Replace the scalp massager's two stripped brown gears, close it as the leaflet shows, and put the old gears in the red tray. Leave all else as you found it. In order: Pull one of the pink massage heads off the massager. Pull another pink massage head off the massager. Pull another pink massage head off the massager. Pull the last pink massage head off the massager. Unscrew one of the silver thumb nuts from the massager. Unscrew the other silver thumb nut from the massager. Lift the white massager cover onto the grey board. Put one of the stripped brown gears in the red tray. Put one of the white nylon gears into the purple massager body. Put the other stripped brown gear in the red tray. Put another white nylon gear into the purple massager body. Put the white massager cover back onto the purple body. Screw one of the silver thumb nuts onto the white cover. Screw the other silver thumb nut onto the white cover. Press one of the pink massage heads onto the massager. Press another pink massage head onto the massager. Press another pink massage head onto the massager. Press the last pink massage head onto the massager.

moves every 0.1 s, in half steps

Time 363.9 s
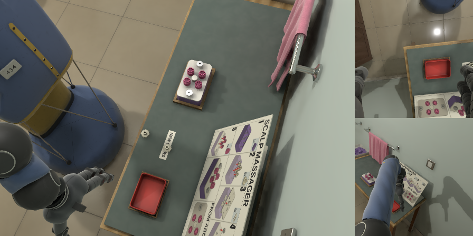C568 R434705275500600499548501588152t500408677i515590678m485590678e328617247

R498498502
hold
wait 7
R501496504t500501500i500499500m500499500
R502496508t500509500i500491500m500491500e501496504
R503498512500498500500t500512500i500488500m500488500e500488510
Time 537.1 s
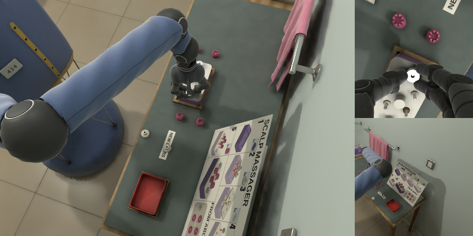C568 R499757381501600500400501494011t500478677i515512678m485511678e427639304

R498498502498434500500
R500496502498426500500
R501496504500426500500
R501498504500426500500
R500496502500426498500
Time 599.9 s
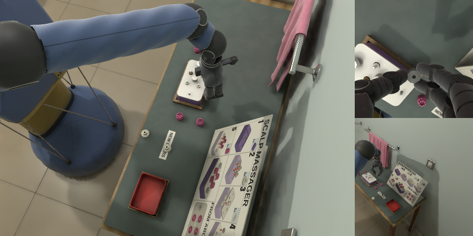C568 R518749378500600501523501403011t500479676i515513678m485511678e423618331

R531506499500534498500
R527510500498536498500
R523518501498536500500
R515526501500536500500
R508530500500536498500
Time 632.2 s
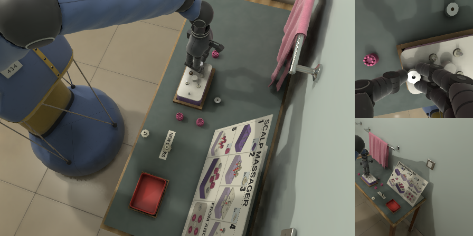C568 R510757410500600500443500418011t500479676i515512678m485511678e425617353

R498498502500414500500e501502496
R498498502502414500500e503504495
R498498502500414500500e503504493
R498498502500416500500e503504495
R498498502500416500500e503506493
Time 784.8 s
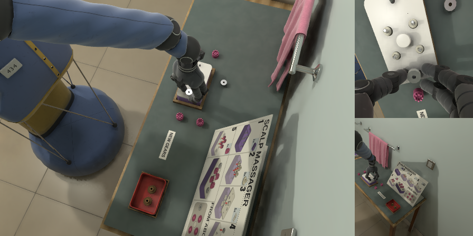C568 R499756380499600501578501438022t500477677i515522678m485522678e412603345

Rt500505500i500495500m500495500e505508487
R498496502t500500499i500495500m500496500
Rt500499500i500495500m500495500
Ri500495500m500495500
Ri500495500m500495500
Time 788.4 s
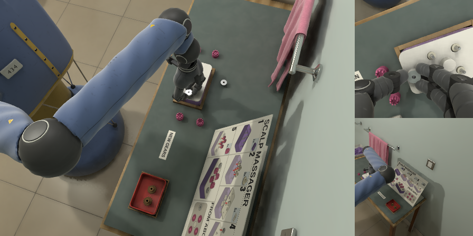C568 R500757380500600500573501568011t500479676i515512678m485513678e430652298

R498500502500596500500e507520496
R498498502500580500500e499492506
R498498502500558500500e492470512
R498498502500530500500
R498498502500510500500
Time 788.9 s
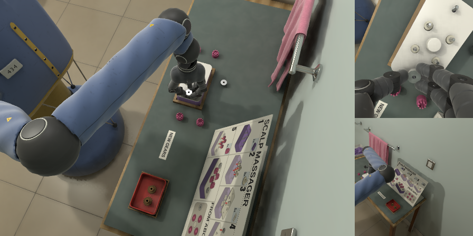C568 R499757380499600500599501512011t500480676i515512678m485513678e430650299

Rt500507498i500495499
Rt500508497i500494498
Rt500505499i500497499m500496499
Rt500501500i500499500m500499500
Rt500499500i500501500m500501500
Rt500498500i500502500m500502500
Rt500497499i500503499m500503499
Rt500495500i500505500m500505500
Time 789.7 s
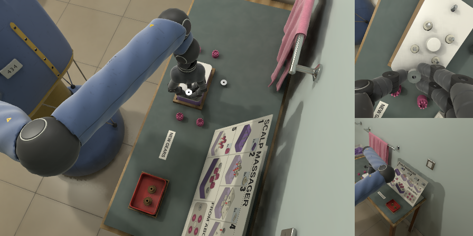C568 R499757380499600500599501511016t500477676i515515678m485515678e430650299

Rt500495500i500511500m500511500
Rt500498500m500509500
Ri500506500m500505500
Rt500501500
R498498502500494500500e499490506
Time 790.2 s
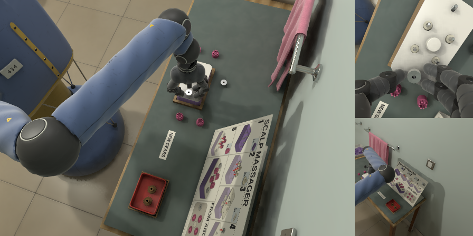C568 R499757379499600500599501511029t500473676i515525678m485524678e430650299

R498498502500476500500e495474513
R500496502500452500500
R498498502500426500500e495474515
R500498502500408500500
R498498502500400500500
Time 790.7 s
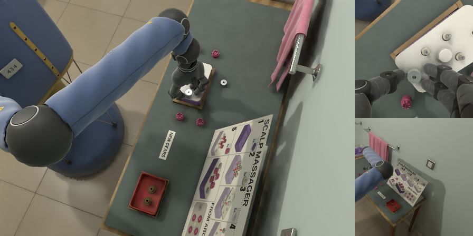C568 R500757380499600500581501558028t500474676i515525678m485525678e428642302

R498498502500400500500e492468520
R498498502500398500500
R498498502500398500500
R498498502500400500500e491466523
R500498502500398498500
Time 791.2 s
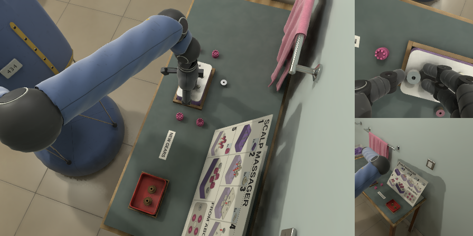C568 R500757380500600499502501600028t500474676i515525678m485524678e425633308

R500496502500396498500e488464527
R500498502500394500500
R498498502500394500500e488464531
R498498502500394500500
R498496502500394500500
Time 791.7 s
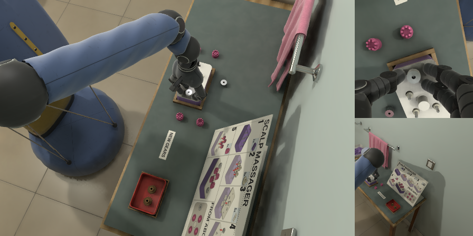C568 R500757380501600499418501558028t500474676i515525678m485524678e421622316

R498498502500394500500e487466536
R500498502500394500500
R498496502500394500500e486468540
R498498502502394500500
R500498502502394498500e485470542
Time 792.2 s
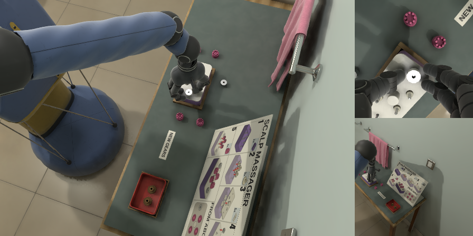C568 R499757380500600500403500474028t500474676i515525678m485524678e417613327

R500498500500394500500
R498496500500394500500
R498496502502394500500
R498498500502392500500e488476550
R498498502500392500500
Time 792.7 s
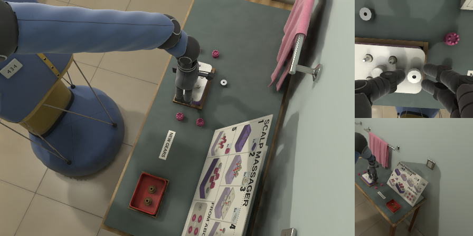C568 R499757380500600501478501403028t500474676i515525678m485524678e413605340

R498498502500394498500
R498498502500400500500
R500496500500408500500e497494533
R500498500502418500500e503502503
R498498500502432500500e507510476
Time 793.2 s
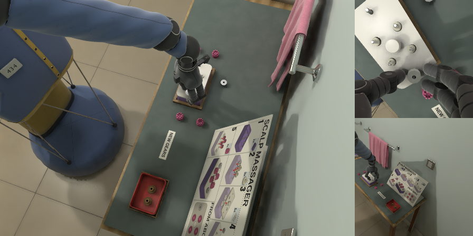C568 R499757380499600501561501421028t500474676i515525678m485524678e411601350

R498498500500448500500e512514469
R500498500500472500500
hold
hold
hold
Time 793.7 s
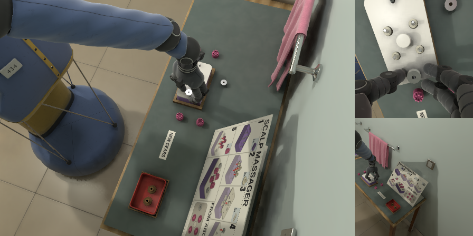C568 R499757380499600501578501438028t500474676i515525678m485524678e412602346

Rt500504500i500495500m500496500
hold
Rt500504500i500495500m500496500
Rt500504500i500495500m500496500
Rt500499500i500495500m500496500
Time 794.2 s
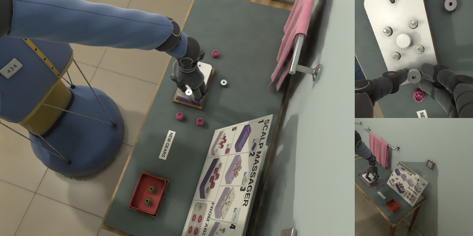C568 R499757380499600501578501438019t500478676i515519678m485520678e412602346

Rt500499500i500495500m500496500
Ri500495500m500496500
Ri500495500m500496500
Ri500495500m500496500
Ri500500499m500495500
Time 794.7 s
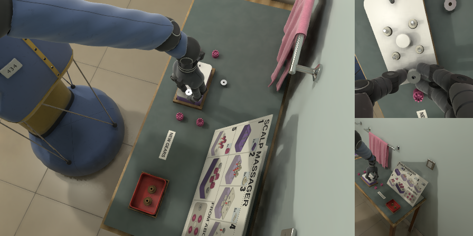C568 R499757380499600501578501438014t500477677i515513679m485514678e412602346

R497498503500506500500t500501500i500499499m500499500e506510489
R497498503500526500500t500504499i500496499m500498499e515522456
R498498502500550500500t500507498i500493498m500495498e525540419
R498498500500578500500t500508497i500492497m500493497e528548414
R498498500498598500500
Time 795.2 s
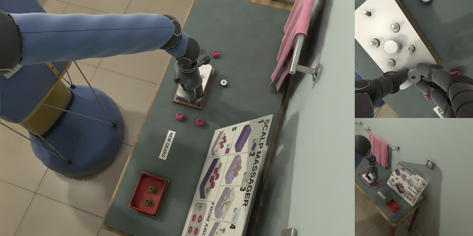C568 R499757380499600501553502415012t500479676i515512678m485514678e415608333

R498498502498606500500t500508497m500493497
R498498502498608500500i500493498
R498498502500608500500
R498498502500608500500
R498498502500606500500
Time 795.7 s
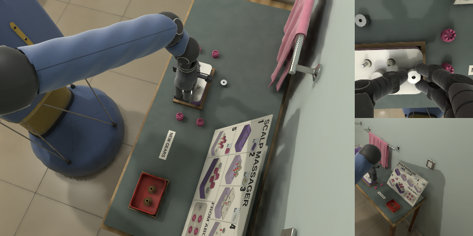C568 R499757380501600501450501414011t500479676i515512678m485513678e419618319

R499498504500606500500e518538469
R499498504498608500500
R499498504498606500500
R498498502500606500500
R498498502500606500500e517542474
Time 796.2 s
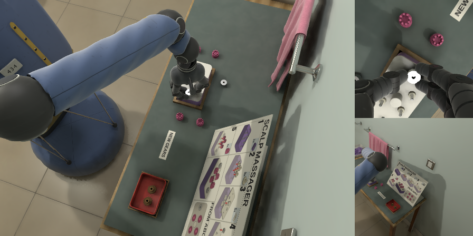C568 R500757380501600500400501494011t500479676i515511678m485513678e423628310

R498498502500604500500
R499498504500602500500e513530485
R498498502500594500500e509520494
R498498502500588502500
R500498502500590502500
